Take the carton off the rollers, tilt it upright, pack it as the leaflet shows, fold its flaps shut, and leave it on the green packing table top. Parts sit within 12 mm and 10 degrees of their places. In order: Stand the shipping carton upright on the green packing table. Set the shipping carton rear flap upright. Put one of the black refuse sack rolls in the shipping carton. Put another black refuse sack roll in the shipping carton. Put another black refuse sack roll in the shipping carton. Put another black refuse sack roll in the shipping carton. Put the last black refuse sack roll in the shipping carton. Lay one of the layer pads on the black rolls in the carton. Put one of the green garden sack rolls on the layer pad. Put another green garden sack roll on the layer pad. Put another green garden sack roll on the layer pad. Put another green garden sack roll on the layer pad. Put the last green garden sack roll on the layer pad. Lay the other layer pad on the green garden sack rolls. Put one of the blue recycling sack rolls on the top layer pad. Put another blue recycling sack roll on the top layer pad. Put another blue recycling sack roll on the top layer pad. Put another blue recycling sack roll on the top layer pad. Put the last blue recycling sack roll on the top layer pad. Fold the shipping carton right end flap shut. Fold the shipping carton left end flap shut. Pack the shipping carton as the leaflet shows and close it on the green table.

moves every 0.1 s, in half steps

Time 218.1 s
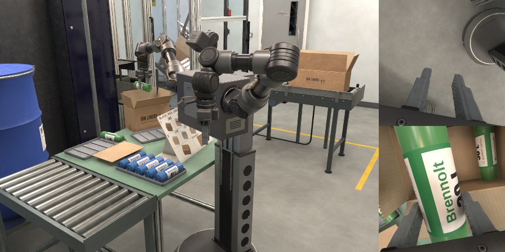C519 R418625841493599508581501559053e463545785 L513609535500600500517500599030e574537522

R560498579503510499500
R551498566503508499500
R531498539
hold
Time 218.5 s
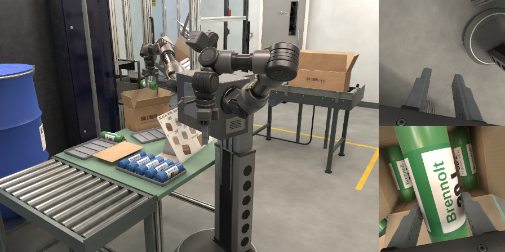C519 R428624855494599508584500555053e461550788 L513609535500600500517500599030e574537522

hold
hold
hold
R499526502500502500500
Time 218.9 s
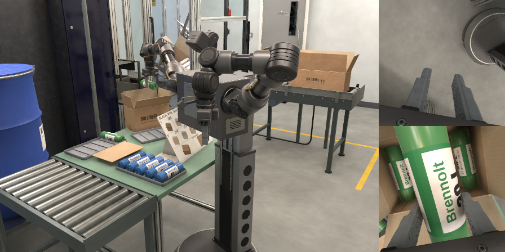C519 R428624855494599509584500555053e461550788 L513609535500600500517500599030e574537522

R500558504
R497586505
R496594509
R493594510
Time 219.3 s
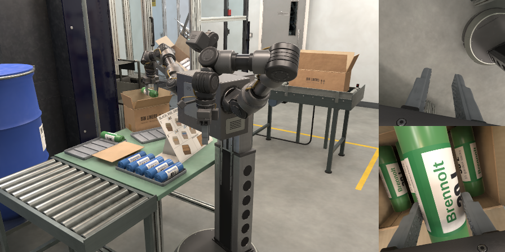C519 R428642856495600508584500554053e462559791 L513609535500600500517500599030e574537522

R493588510
R495588506
R497594505
R499602502
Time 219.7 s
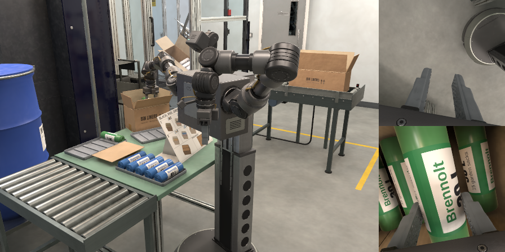C519 R427661858494599508584500554053e460572795 L513609535500600500517500599030e574537522

R499600502
R500592500
R500576500
R505556503
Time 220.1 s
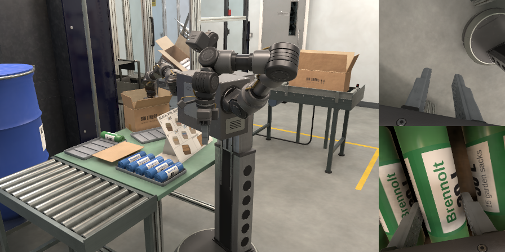C519 R427679858495599508584500554053e458585796 L513609535500600500517500599030e574537522

R511534505
R516518508
R515510509500500500510
R510504507500500500506
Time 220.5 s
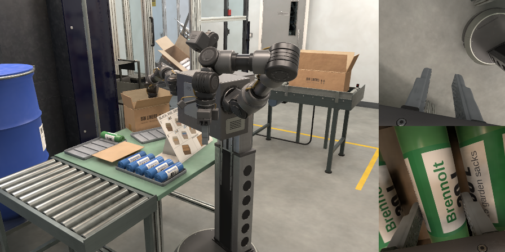C519 R429683859495599509584500554053e458589796 L513609535500600500517500599030e574537522

hold
hold
hold
hold
R500470500
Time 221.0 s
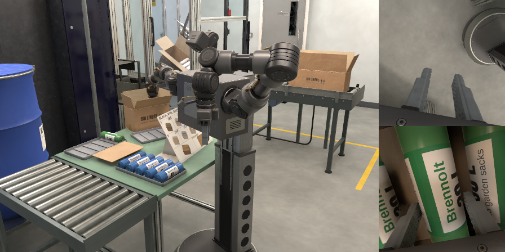C519 R429683859495599509584500554059e458590796 L513609535500600500517500599030e574537522

R500436500500500500503
R501404498e516432499
R499392493e513430495
R496382489
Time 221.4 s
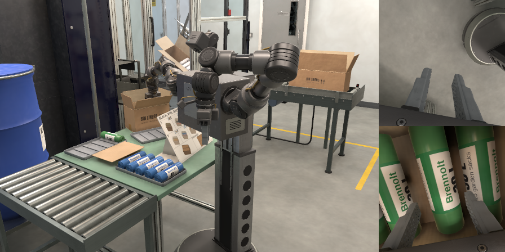C519 R429667859495599509584499554062e461577796 L513609535500600500517500599030e574537522

R492386485
R477396469499496502500
R463406452499492502500
R452422433498490499500
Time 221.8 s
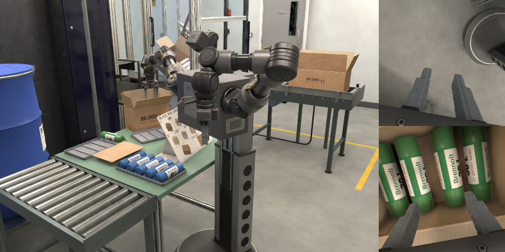C519 R425645853494599509583500556062e463561793 L513609535500600500517500599030e573537522

R442438420498490499500
R435450412498488499500
R431456411497488501500
R432470409497488501500
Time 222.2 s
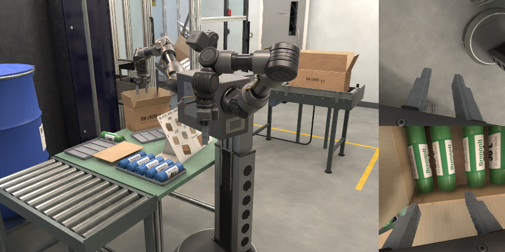C519 R413633837494599509578499563062e462549787 L513609535500600500517500599030e574537522

R431482406499488502500
R428496404500486500500
R428504404498486499500
R428512404498488499500
